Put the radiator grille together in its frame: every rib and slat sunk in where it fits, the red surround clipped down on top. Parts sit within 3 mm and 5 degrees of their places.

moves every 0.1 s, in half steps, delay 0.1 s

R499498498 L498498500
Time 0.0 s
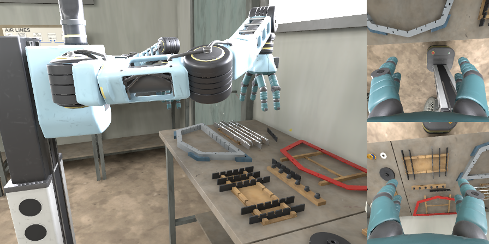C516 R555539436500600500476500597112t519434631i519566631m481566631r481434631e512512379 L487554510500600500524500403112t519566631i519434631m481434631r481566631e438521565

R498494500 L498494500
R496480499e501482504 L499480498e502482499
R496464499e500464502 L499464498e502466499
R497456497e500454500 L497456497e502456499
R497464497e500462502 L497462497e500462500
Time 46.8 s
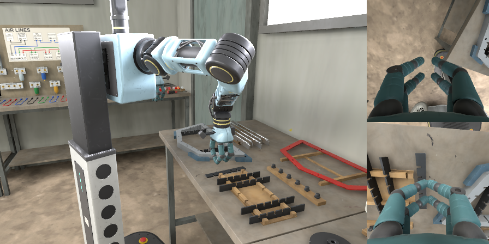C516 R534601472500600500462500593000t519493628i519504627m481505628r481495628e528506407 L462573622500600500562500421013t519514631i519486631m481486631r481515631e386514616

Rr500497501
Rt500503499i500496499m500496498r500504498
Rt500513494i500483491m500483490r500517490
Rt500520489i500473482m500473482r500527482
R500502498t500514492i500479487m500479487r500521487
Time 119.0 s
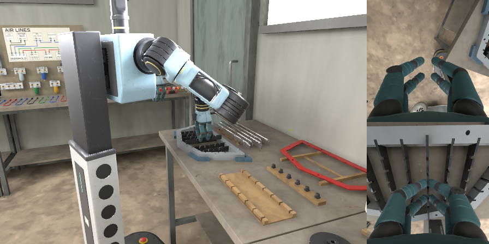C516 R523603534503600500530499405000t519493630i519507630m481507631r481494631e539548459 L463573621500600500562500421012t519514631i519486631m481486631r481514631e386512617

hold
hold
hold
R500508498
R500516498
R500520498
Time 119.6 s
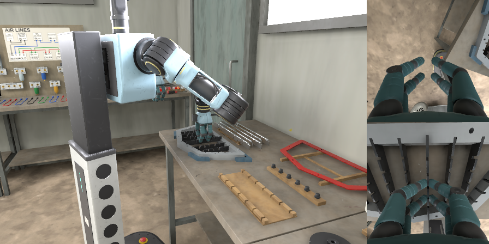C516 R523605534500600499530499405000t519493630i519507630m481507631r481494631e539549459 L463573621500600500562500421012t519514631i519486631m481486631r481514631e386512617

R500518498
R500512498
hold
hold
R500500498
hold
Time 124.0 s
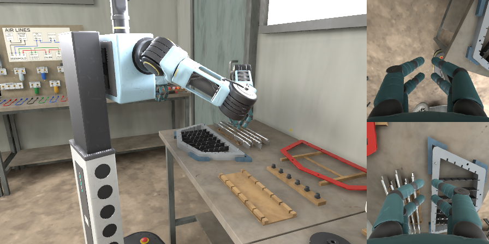C516 R560582518500600500405500469013t519485631i519514631m481514631r481486631e541541445 L468573620500600500559500419012t519514631i519486631m481486631r481514631e391512619

R492498525500492498500 B500500486
R491498529500492498500 B501500486
R493500531502492500500 B501500484
R492500533502492500500 B500499483
R492500535500492500500 B500499482
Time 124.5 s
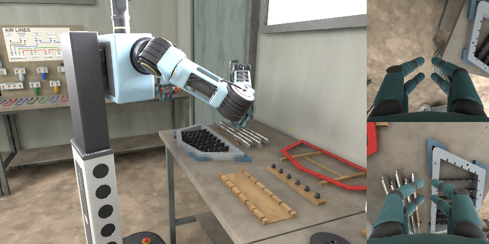C516 R560582518500600500405500469013t519485631i519514631m481514631r481486631e539541446 L475573618500600500554500416012t519514631i519486631m481486631r481514631e398512621

R490498535500492498500 B501500482
R489498536500492500500 B501500481
R488498540500490500500 B501500480
R490498543502490500500 B500500479
R490498543502490499500 B500500478
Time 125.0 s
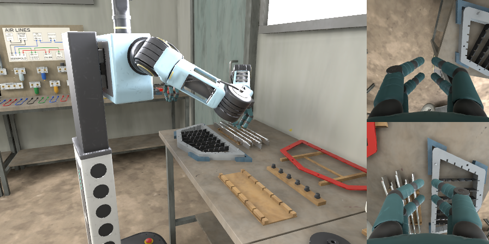C516 R560582518500600499405499470013t519485631i519514631m481514631r481486631e537542446 L484573615500600500548500412012t519514631i519486631m481486631r481514631e408512623

R488500542502490499500 B501500477
R487498544500488498500 B501500477
R489500547500488500500 B501499477
R486500548500488500500 B501499476
R487498546502490500500 B501500476
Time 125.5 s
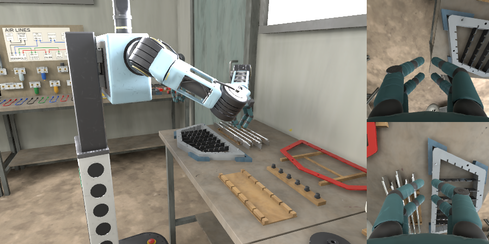C516 R560582517500600500405500469013t519485631i519514631m481514631r481486631e534542447 L494573610500600500540500409012t519514631i519486631m481486631r481514631e419512625

R487498546502488500500 B500500476
R486498548500488498500 B500500476
R486498548500488498500e498500549 B501500475
R486498548500488498500 B501500475
R488500549502488500500 B501500476
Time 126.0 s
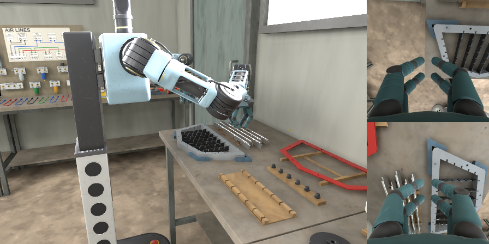C516 R560582517500600500405500469013t519485631i519514631m481514631r481486631e530541448 L505573604500600500532500405012t519514631i519486631m481486631r481514631e432512626

R488498549502488500500 B501500476
R486498548500488500500 B501499475
R486498548500490498500 B500499476
R487498546500490498500 B500500476
R487498546502490499500 B501500476
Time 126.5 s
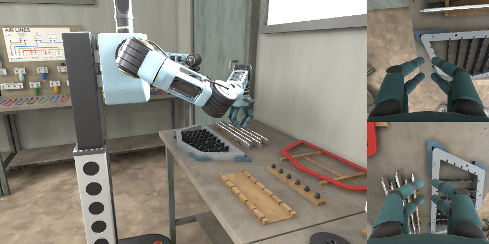C516 R560582517500600499405499469013t519485631i519514631m481514631r481486631e526539450 L515573597500600500523500403012t519514631i519486631m481486631r481514631e444512626

R487500546502488500500 B501500477
R489500545500488500500 B501500478
R488498542500490498500 B501500478
R488496542500490498500 B501500479
R488498540502490500500 B500500480
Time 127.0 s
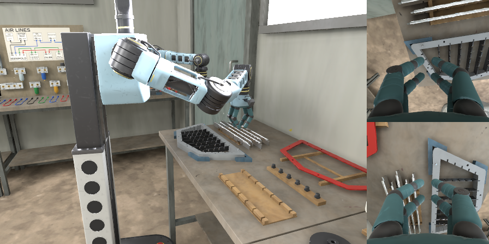C516 R561582517500600499405500470013t519485631i519514631m481514631r481486631e523537452 L524573590500600500514500401012t519514631i519486631m481486631r481514631e456512625

R489498538502490500500 B500499480
R489498536500492498500 B501499481
R490498535500492498500 B501500482
R490500535500492500500 B500500483
R490498533500492500500 B500500484
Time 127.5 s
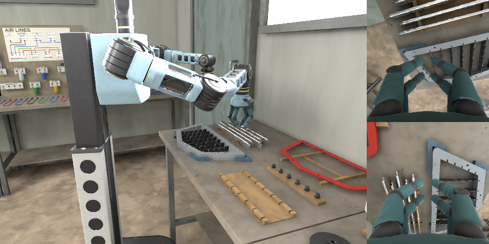C516 R561582517500600500405500470013t519485631i519514631m481514631r481486631e519534453 L531573583500600500507500400012t519514631i519486631m481486631r481514631e466512623

R489498528500492498500 B501500485
R492498527502492499500 B501500486
R492498525502494500500 B500500487
R492498523500494500500 B500500488
R491498520 B500500489
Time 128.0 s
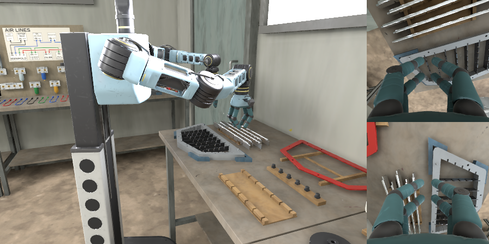C516 R561582518500600500405500469013t519485631i519514631m481514631r481486631e516532455 L536573578500600500501500400012t519514631i519486631m481486631r481514631e473512621

R494498517500496498500 B500500491
R494498515 B500500492
R495498513500496500500 B501500493
R496498509 B501500495
R496500507 B500500496
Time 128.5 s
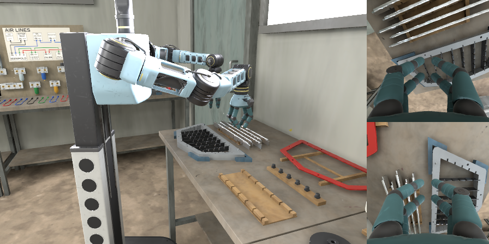C516 R560582518500600500405500470013t519485631i519514631m481514631r481486631e514531457 L539573574500600500497500400012t519514631i519486631m481486631r481514631e478512619

B500500497
R496498501502498499500
hold
hold
R497498497500500500500
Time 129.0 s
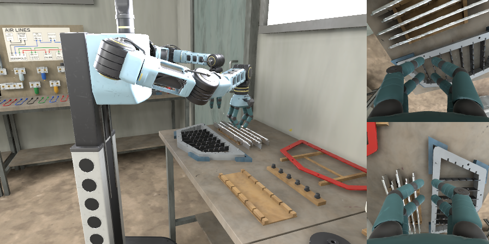C516 R560582518500600500405500469013t519485631i519514631m481514631r481486631e514531457 L540573573500600500497500400012t519514631i519486631m481486631r481514631e479512619

hold
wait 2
L511508497500516500500
L528518494500534500500
L549532491500556500500
L562542490500572500500
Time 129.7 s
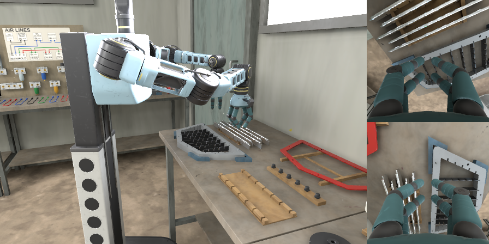C516 R560582518500600500405500469013t519485631i519514631m481514631r481486631e514531457 L541574573500600500491500400012t519514631i519486631m481486631r481514631e481513618

L570548490500582498500
L572548491500586498500
L574548491500588498500
L573548489500586498500
L566548489500580498500
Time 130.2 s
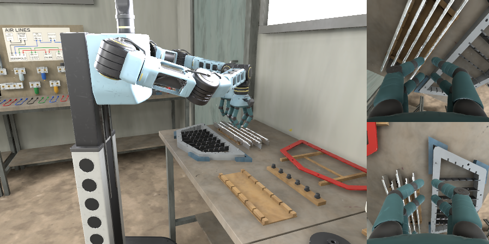C516 R560582518500600500405500469013t519485631i519514631m481514631r481486631e514531457 L558585571499600499432499427012t519514631i519486631m481486631r481514631e494518611

L558544491501568496500
L541540493501550496500
L524534495501532496500
L511522498
L502510499500506498500
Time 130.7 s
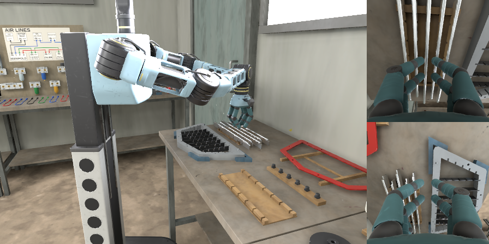C516 R560582518500600500405500469013t519485631i519514631m481514631r481486631e514531457 L570595570499600500406499465012t519514631i519486631m481486631r481514631e503523602

hold
hold
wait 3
L497498495
hold
hold
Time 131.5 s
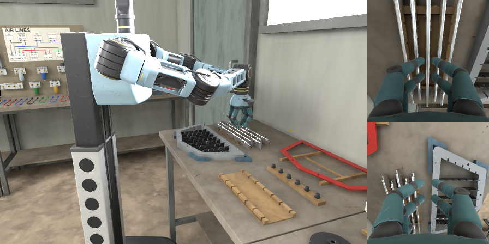C516 R560582518500600500405500469013t519485631i519514631m481514631r481486631e514531457 L571597569500600500405500469012t519514631i519486631m481486631r481514631e504524601

hold
L498514500
L498532500
L498540500
L498536500
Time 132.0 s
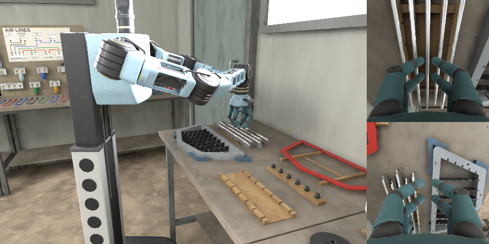C516 R560582518500600500405500469013t519485631i519514631m481514631r481486631e514531457 L571601569500600500405500469012t519514631i519486631m481486631r481514631e504525601

L498522500
hold
hold
hold
Lt500495500i500505500m500505500r500496500
hold
